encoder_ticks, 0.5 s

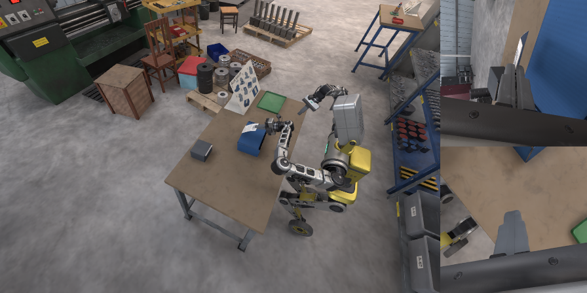R joints 134 73 -88 128 117 -86 -6, 335 -208 211, 41 32 -85, 87 -41 26, 0. L joints 101 19 -87 104 38 -91 -3, 559 27 174, 90 5 -44, -44 -3 -90, 0. Torso joints 232. Base. Camera 390 917 1081, 27 -54 -79, -88 -47 2
3567,2879,1049,3510,3375,1072,1978,0,3202,2267,1056,3236,2482,1016,2009,0,232,0,0,2048

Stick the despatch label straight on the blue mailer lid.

3567,2879,1050,3509,3375,1072,1977,0,3203,2218,1060,3235,2484,976,2035,0,232,0,0,2048
